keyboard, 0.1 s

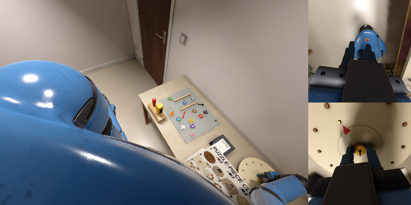R 710 889 -56, 1 100 0, 9 0 -100, 34. L -306 743 337, 0 100 0, 99 0 15, 26. Base. Camera 938, 0 85 52, 100 0 0

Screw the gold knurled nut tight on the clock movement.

R> q12
